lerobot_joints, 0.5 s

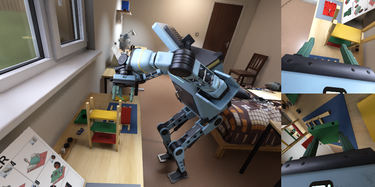R joints 75 38 -28 106 -98 84 74, 550 -158 90, 17 67 -72, -45 -60 -66, 59. L joints 155 10 -118 81 -90 106 -50, 603 180 240, 22 67 -71, 95 -31 0, 76. Torso joints 278. Base. Camera 749 785 581, -33 -84 -44, -94 32 10
{"right_j1.pos": 75.4, "right_j2.pos": 37.8, "right_j3.pos": -28.4, "right_j4.pos": 105.7, "right_j5.pos": -98.4, "right_j6.pos": 83.5, "right_j7.pos": 73.9, "right_grip.pos": 53, "left_j1.pos": 155.4, "left_j2.pos": 10.2, "left_j3.pos": -118.4, "left_j4.pos": 81.0, "left_j5.pos": -89.8, "left_j6.pos": 105.6, "left_j7.pos": -49.9, "left_grip.pos": 69, "t1.pos": 278.1, "forward.pos": 0.0, "left.pos": 0.0, "turn_left.pos": 0.0}

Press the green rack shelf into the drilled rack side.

{"right_j1.pos": 75.2, "right_j2.pos": 36.9, "right_j3.pos": -31.0, "right_j4.pos": 111.9, "right_j5.pos": -101.0, "right_j6.pos": 80.9, "right_j7.pos": 58.8, "right_grip.pos": 44, "left_j1.pos": 155.4, "left_j2.pos": 10.2, "left_j3.pos": -118.4, "left_j4.pos": 81.0, "left_j5.pos": -89.8, "left_j6.pos": 105.6, "left_j7.pos": -49.9, "left_grip.pos": 69, "t1.pos": 278.1, "forward.pos": 0.0, "left.pos": -0.1, "turn_left.pos": 0.0}
